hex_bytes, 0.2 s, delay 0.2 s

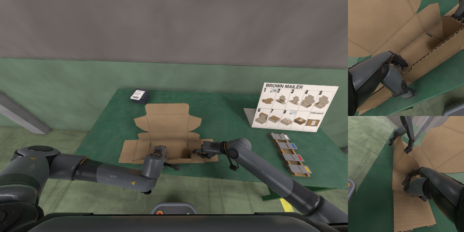R 172 658 273, -13 99 5, -91 -14 39, 0, tips 36 77 95, 29 109 121, 6 40 65, -13 38 60. L -62 645 245, 0 100 -5, 0 -5 -100, 71, tips 16 -3 123, 27 -90 125, 6 -90 124, -16 -90 121. Base. Head 0 49. Camera 666, 0 75 66, 100 0 0

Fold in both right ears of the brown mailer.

7FD86480F7FE81178AFFF8008008008008008008008008008008008008008008008008008006B3800800800800800800800800800800800800800800800800800
